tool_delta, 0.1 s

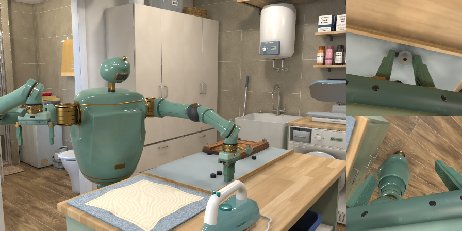R -554 285 1239, 0 100 0, -100 0 -10, 110. L 243 468 1325, -1 100 0, -65 0 -76, 35. Base. Camera 497, 0 14 99, 100 0 0

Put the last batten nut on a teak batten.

R500500500 L500499501500500500500
